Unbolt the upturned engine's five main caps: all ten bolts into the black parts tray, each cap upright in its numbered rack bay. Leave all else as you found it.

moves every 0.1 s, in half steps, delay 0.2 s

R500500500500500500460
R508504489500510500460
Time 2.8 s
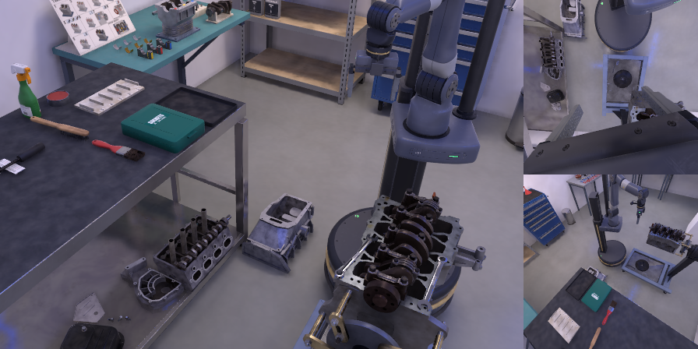C536 R580673578500600500599500486110e641604635

R518510472500524500460
R523514461500534500460
R526514459500536500460
R526512459500536500460
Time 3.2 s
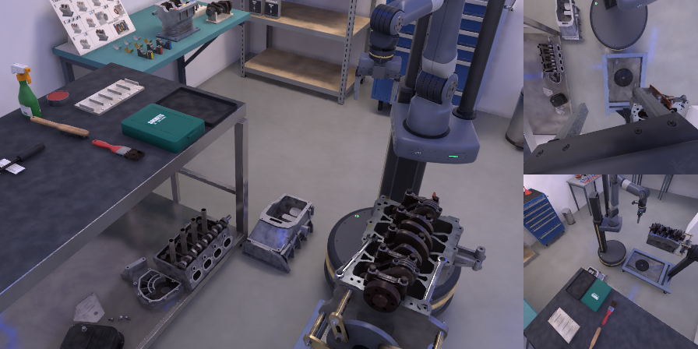C536 R584676571500600501595500468076e640604633

R526512459498536500460
R526516459498536500468
R525516461500536500500
R523516461500536500500
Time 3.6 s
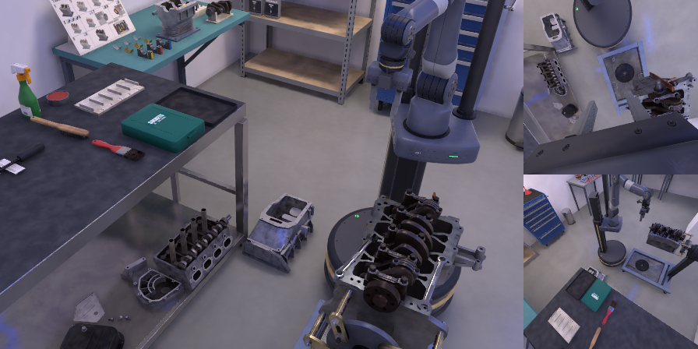C536 R589678563500600500584500446044e639605630

R523514461498536500500
R523514461498536500500
R526516459500536500500
R526518457500536500500
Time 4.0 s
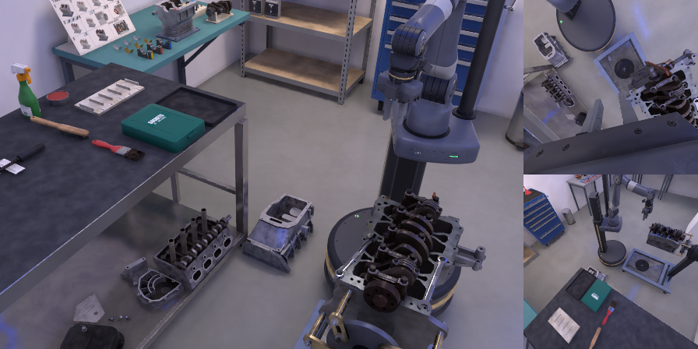C536 R594682555500600500567500425030e638606625

R526516457498536500500
R526516457498536500500
R526514459500536500500
R524514459500536500500
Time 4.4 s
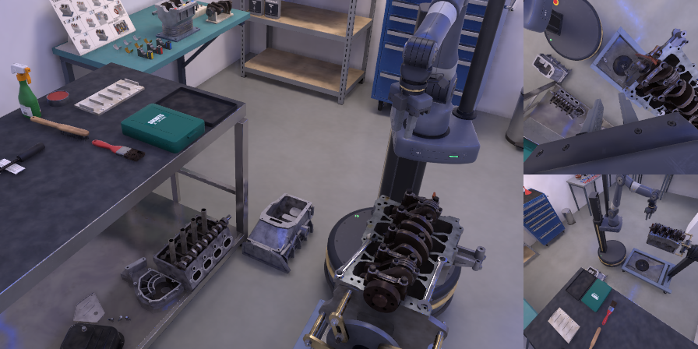C536 R600685545500600500544500410030e637608618

R524512459498536500500
R522512458498536500500
R524514459498536500500
R524516459500536498500
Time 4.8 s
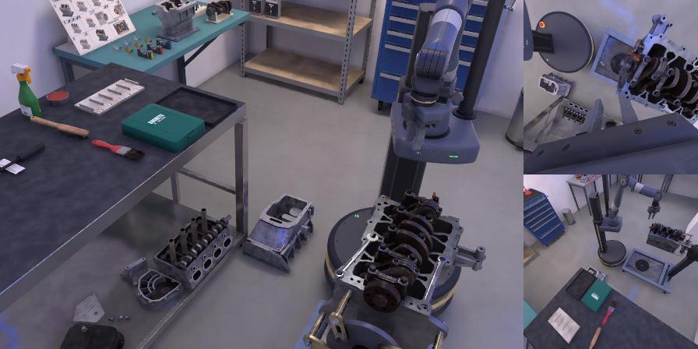C536 R605688536500600500518500402030e637610612

R523516461500536500500
R526516459500536500500
R528514459498536500500
R526514459498536500500
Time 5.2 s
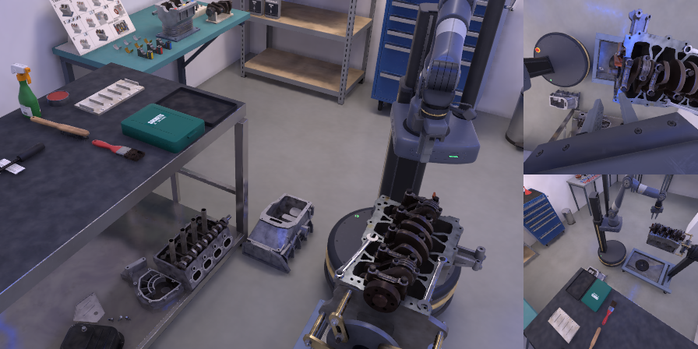C536 R610692527500600501490501400030e637614604

R525514461498536500500
R525512461500536500500
R523512461500536500500
R518510470500526500500
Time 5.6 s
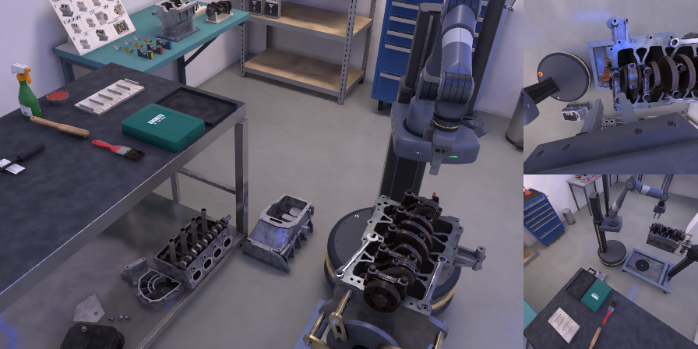C536 R616695518500600500464500407030e638617597

R508504489498512500500
hold
hold
hold
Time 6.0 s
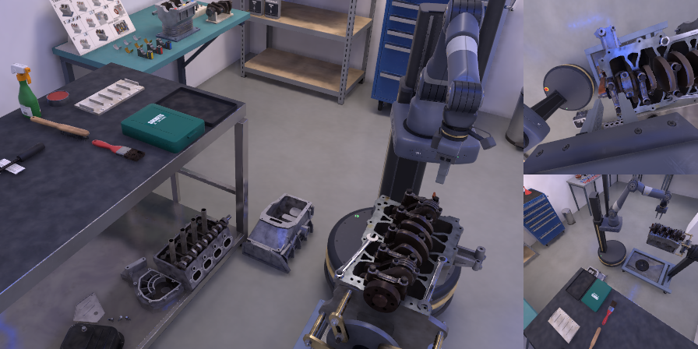C536 R618697513500600500453500412030e638619594

hold
hold
R499496504
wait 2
R500502502500502500494
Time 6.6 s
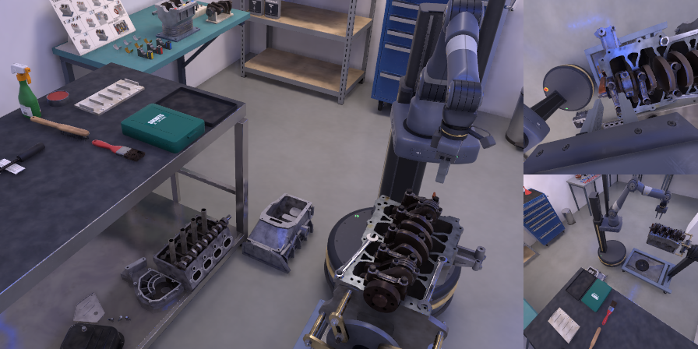C536 R618696514500600500453500412030e638619594

R498512502500514500500
R498522502500528500500
R498528500500534500500
R500528498500536500500
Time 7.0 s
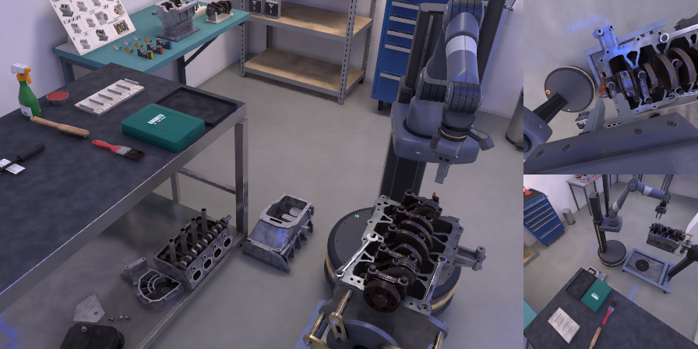C536 R618699514500600500444500417024e638620594

R500528500500536500500
R498528502500534500500
R498528500500534500500
R500528498500532500500
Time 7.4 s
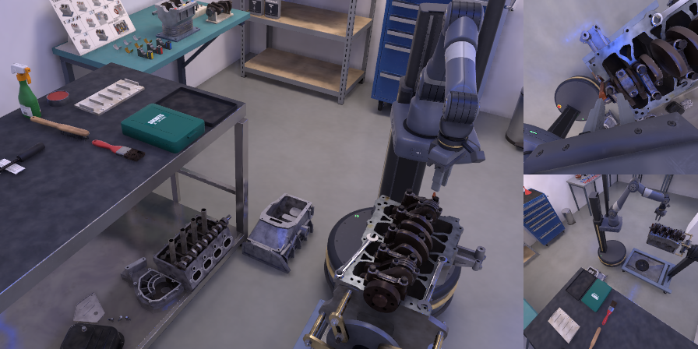C536 R618705513500600500424500435024e637621592

R502516500500520500500
hold
R500498502
hold
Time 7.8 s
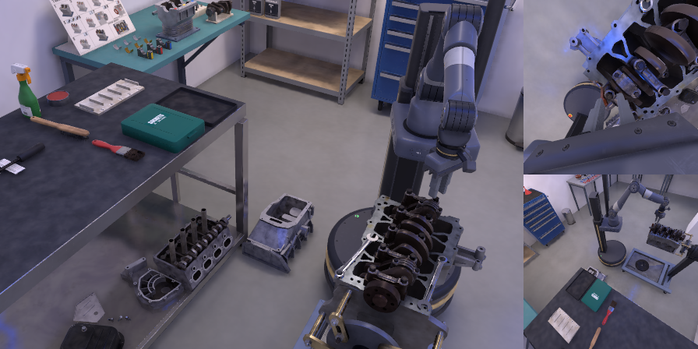C536 R618709513500600500415500447024e637622590

R500500502
R500506502
R502514502
R502516502500502500500
R502516502
R502518502
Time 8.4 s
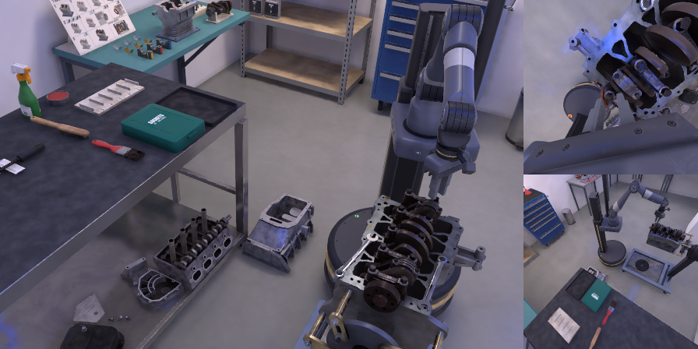C536 R618712513500600501415500447024e637623589

R501524504500500498500
R503526504
hold
hold
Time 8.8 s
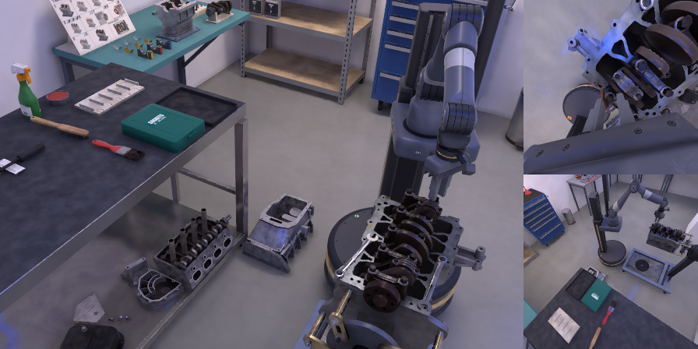C536 R618712513499600498415498448025e637622590

R501516504
R501506504
R503496504
R503486506
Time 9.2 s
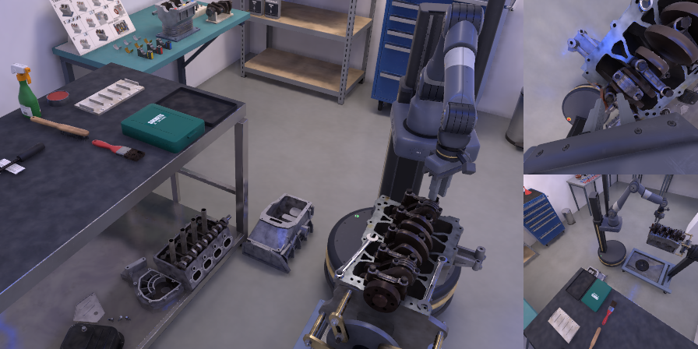C536 R618712513499600499415499448025e637622590

R501486504
hold
hold
hold
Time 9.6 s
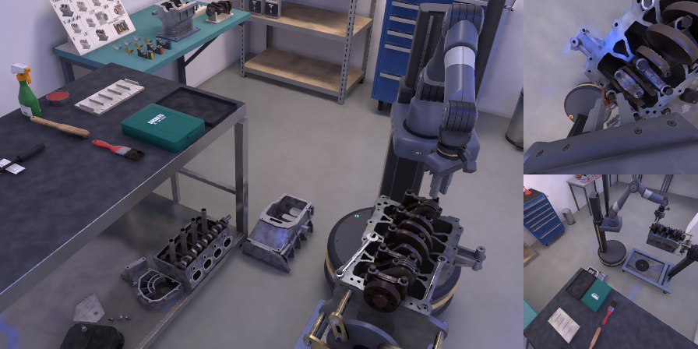C536 R619710513500600500415500448024e637622590

R489494509500512500503
R478490513500522500500
R474488515500526500495
R476488515500528500500
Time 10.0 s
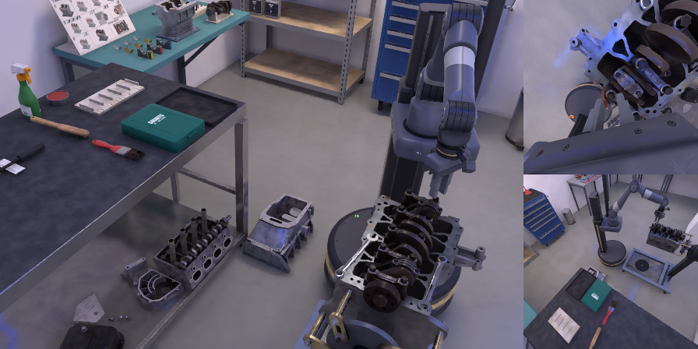C536 R617709514500600500412500453027e636621591

R476488515500526500500
R474488515500526500500
R474496515500526500500
R474504515500526500500
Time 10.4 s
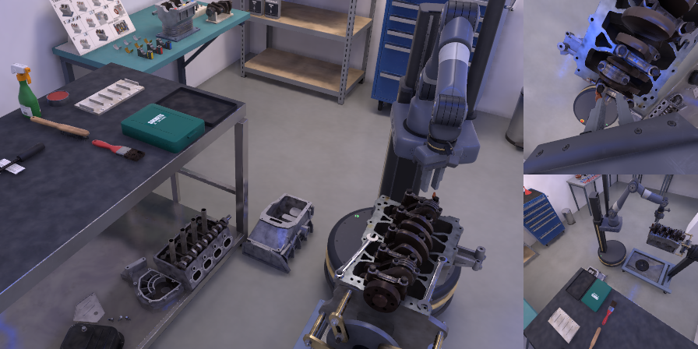C536 R612707517501600500404501471022e634620593

R474510515500526500500
R474510515500526500500
R474510515500526502500
R476508515500524502500
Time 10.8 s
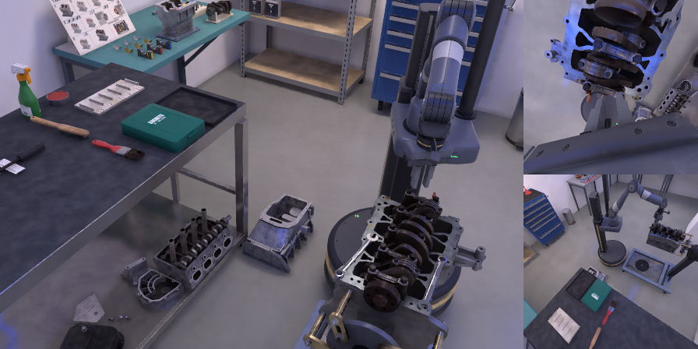C536 R606708520501600500400501491022e632620594

R485504510500516500500
hold
hold
hold
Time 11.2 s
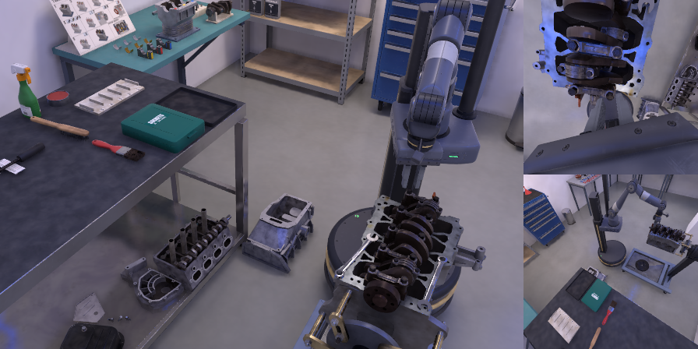C536 R602710522500600500400500505022e631620595

R502506502
R502514502
R502516502500502500500
R500514500
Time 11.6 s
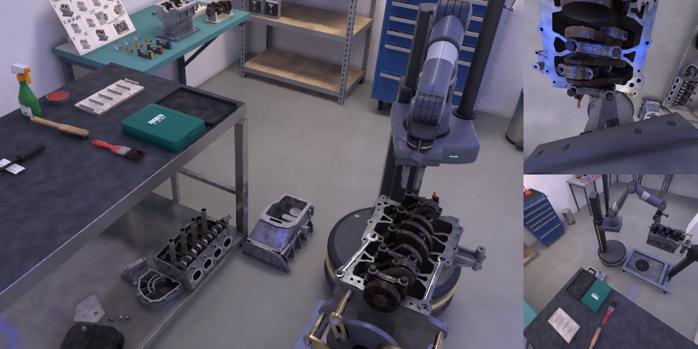C536 R602712522500600500400500505022e631621594

R500514500
R500514502500502500500
hold
R500502502
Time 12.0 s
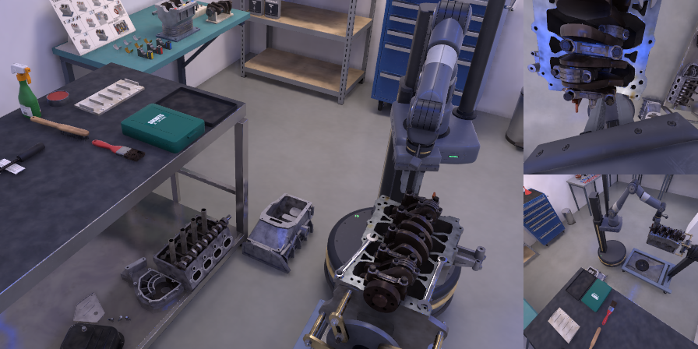C536 R602715521500600500400500507022e630621593

R500500502
hold
hold
R502498502
R502498500500500500478
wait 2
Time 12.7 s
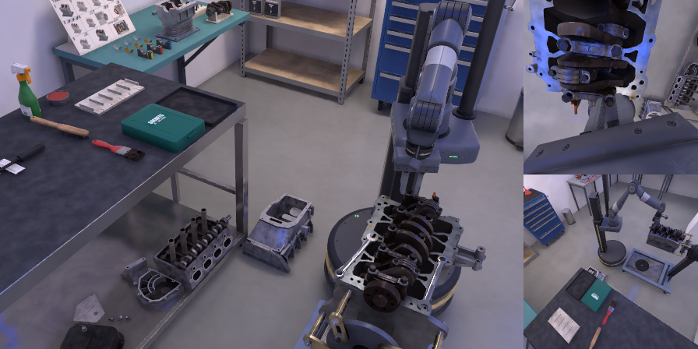C536 R602715522500600500400500507022e630622593

hold
hold
hold
R500500502500478500500
R500500502498456500500
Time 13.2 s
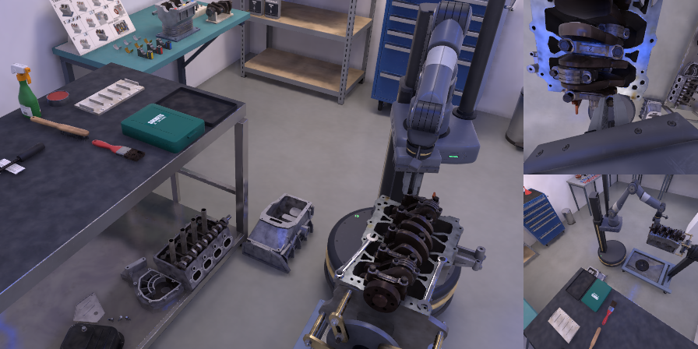C536 R603715521500600500400500507013e630622593

R500500502498446500500
R500500502500446500500
R500500502500446500500
R500500502500448500500
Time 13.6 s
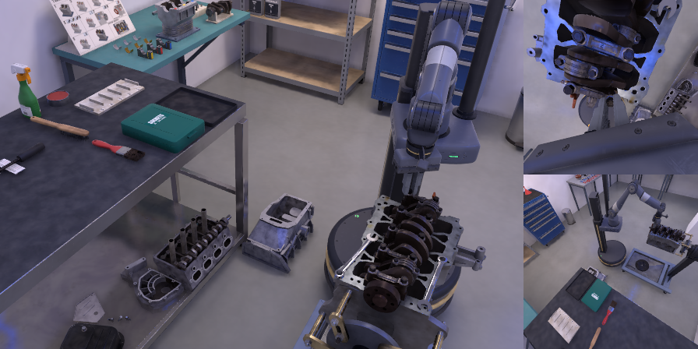C536 R603715521500600500403500477013e630622593

R500500502500448500500
R500500502500452500500
R500500502500470500500
hold
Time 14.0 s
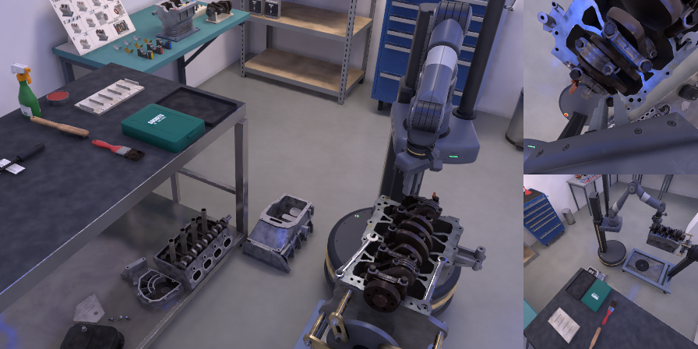C536 R603715521500600500419500441013e630622593

hold
R498500502500454500500
R498500502500408500500
R498500502498392500500
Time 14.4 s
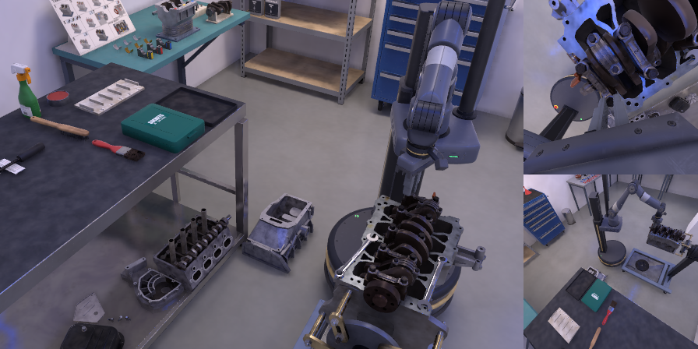C536 R603715521500600500434500425013e630622593

R498500502498390500500
R498500502500388500500
R498500502500390500500
R498500502500390500500
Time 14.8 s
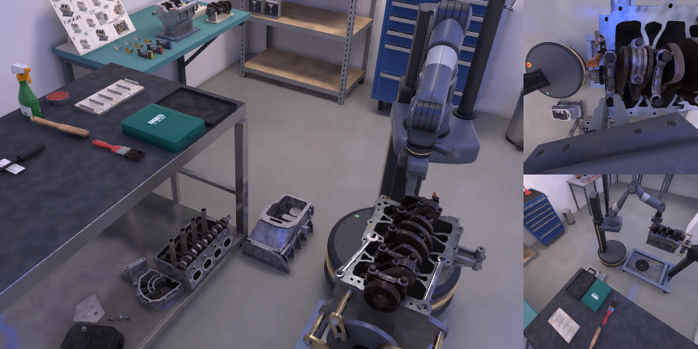C536 R603715521501600500500500400013e630622593

R498500502500388500500
R498500502498388500500
R498500502498390500500
R498500500500390500500
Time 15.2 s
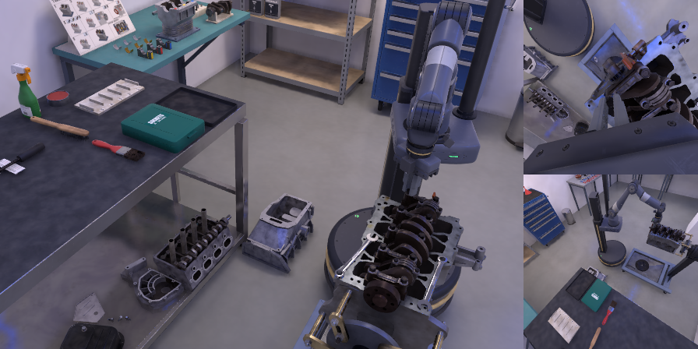C536 R603715521500600500574500432013e630622593

R498500500500390500500
R498500500498390500500
R500500500498388500500
R500500500498390500500
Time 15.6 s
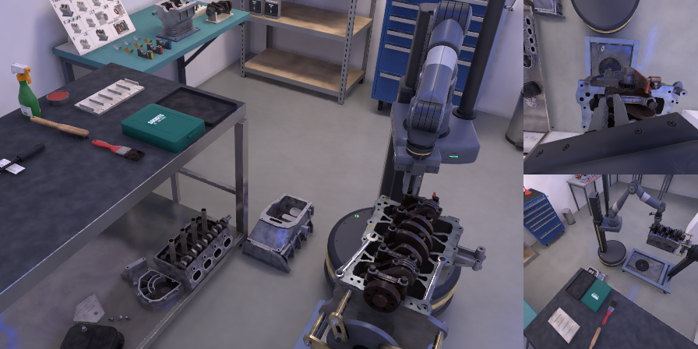C536 R603715521501600501600499508013e630622593

R500500500498388500500
R500500502498388500500
R500500502498390500500
R500500502500388500500
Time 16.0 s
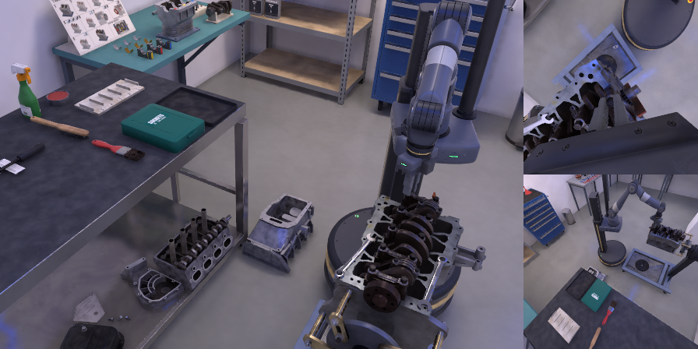C536 R603715521500600500553500585013e630622593

R500500502500390500500
R500500502500390500500
R500500502500390500500
R500500502498390500500
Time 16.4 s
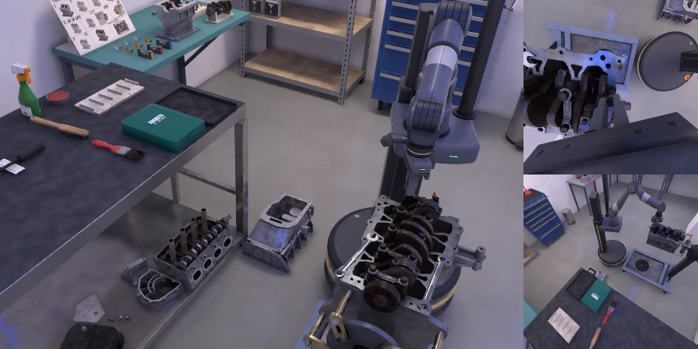C536 R603715521500600500472500596013e630622593

R498500502498396500500
R498500502500434500500
R498502502500476500500
hold
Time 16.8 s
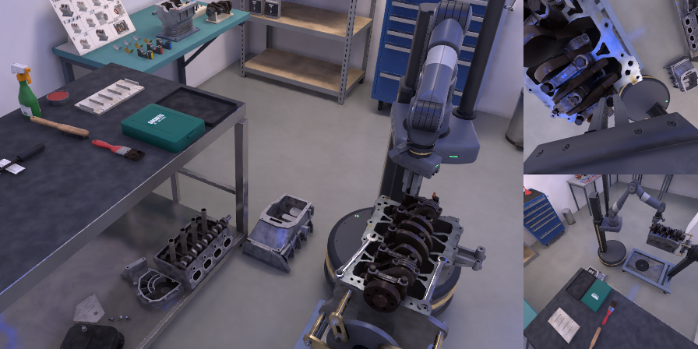C536 R603715521500600500419500559013e630622593

hold
R500498502
hold
R500496502
R500494502
hold
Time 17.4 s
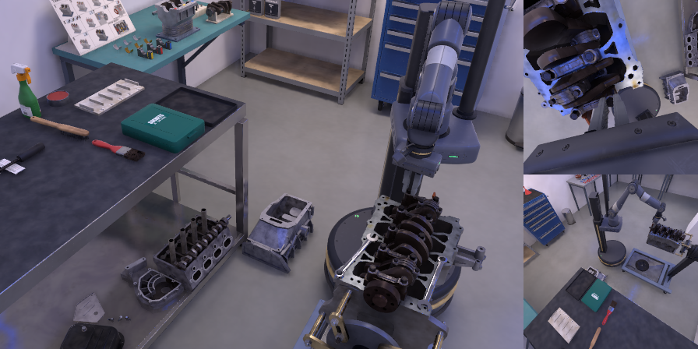C536 R603715521500600500417500556013e630621593

hold
R500498502
R500500502500500500514
R500502502500500500508
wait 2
R500498502500508500500
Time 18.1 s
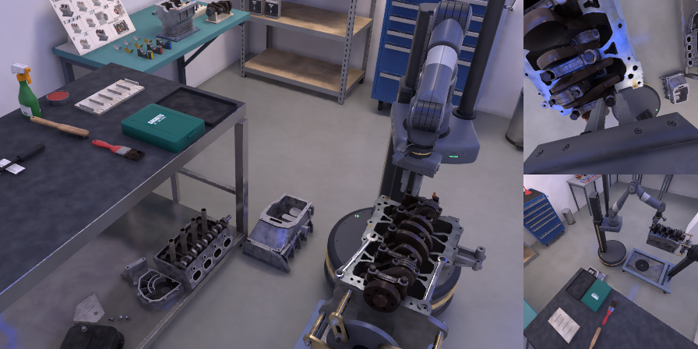C536 R602715521500600500417500556021e630622593

R500498502500544500500
R500498502500584500500
R500500502500606500500
R500500502500608500500
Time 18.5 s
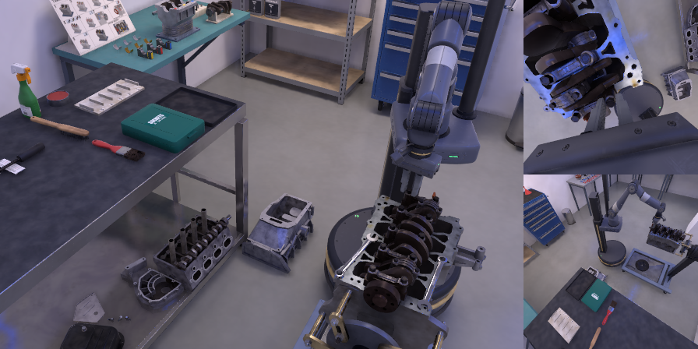C536 R602715521500600500439500579021e630622593

R500498502500606500500
R500498502500608500500
R500498502500608500500
R502498502500606500500
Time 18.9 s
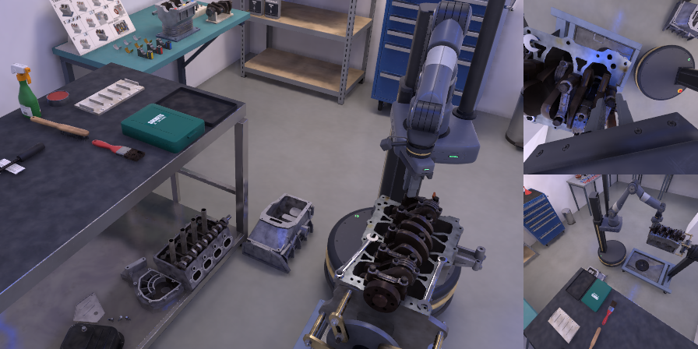C536 R602715521500600500515500599021e630622593

R500498502500610500500
R500498502500610500500
R500498502500608500500
R502498502500608500500
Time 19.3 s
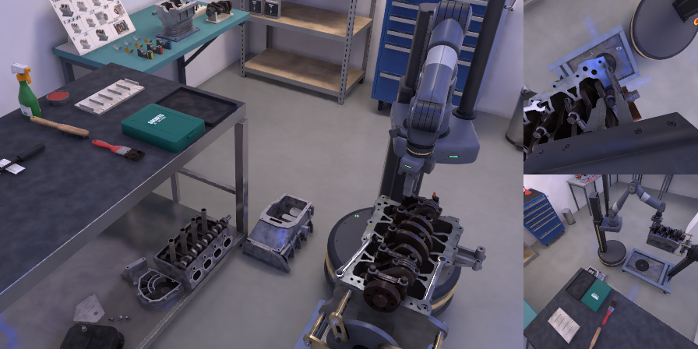C536 R603715521500600500582500558021e630621593

R500500502500606500500
R500500502500606500500
R500498502500608500500
R500498502500608500500
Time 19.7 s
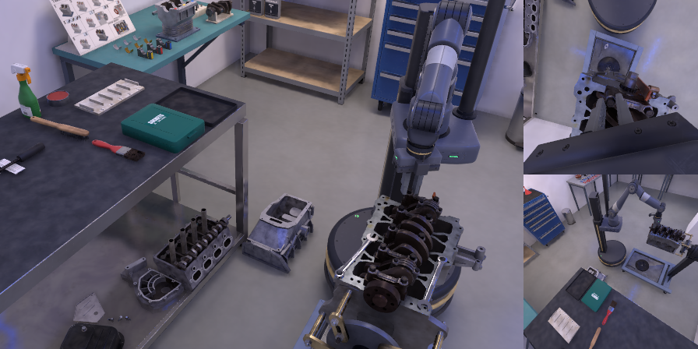C536 R603715521500600500600500491021e631621593

R500498502500608500500
R500500502500606500500
R500500502500606500500
R500500500500608500500
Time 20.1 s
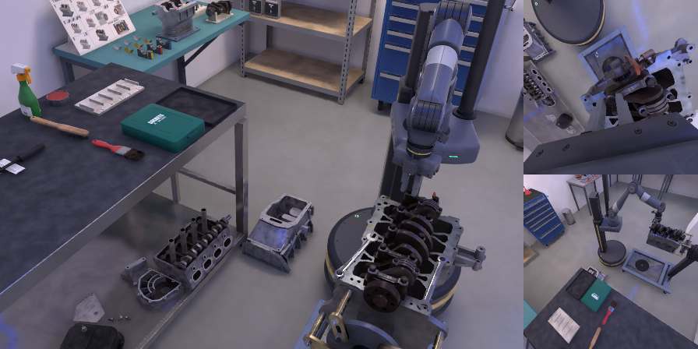C536 R603715521500600500563500422021e631621593

R500498500500608500500
R502498502500608500500
R502500502500608500500
R500500502500608500500
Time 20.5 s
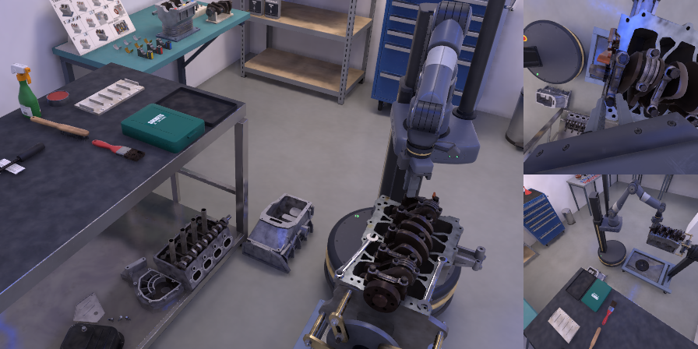C536 R602715521500600500487500401021e630622593

R500498502500608500500
R500498502500600500500
R502498502500564500500
R500498502500522500500
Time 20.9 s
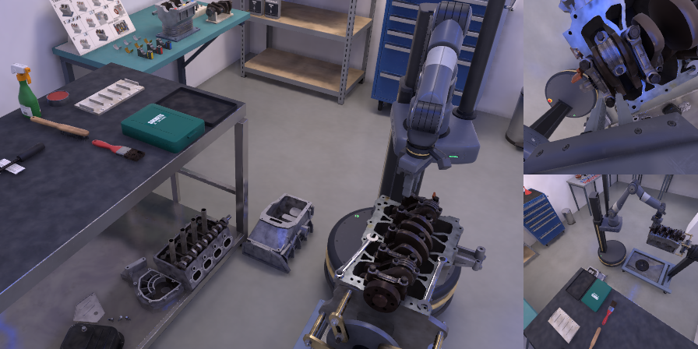C536 R603715521501600500420501440021e630622593

hold
R500498502498500500479
hold
hold
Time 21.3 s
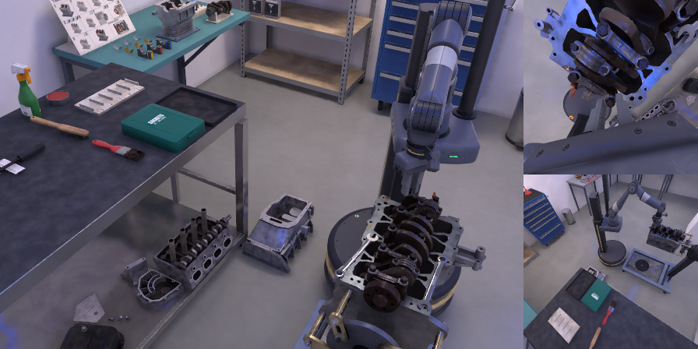C536 R603715521501600500410501456019e630622593

R500500502
hold
hold
R500500502500460502500
R500498502500422502500
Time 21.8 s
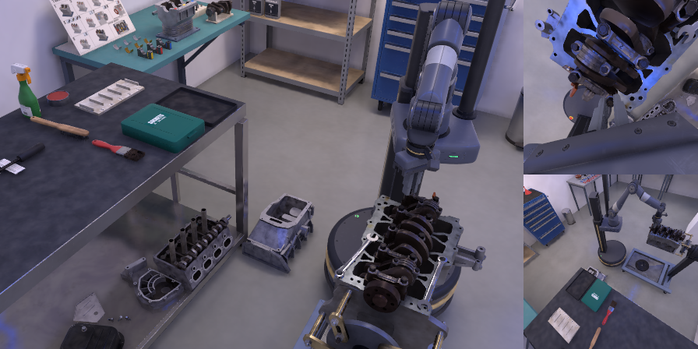C536 R603715521501600500410501456013e630621593

R498498502500408500500
R498496502500408500500
R498496502500406500500
R498494502500408500500
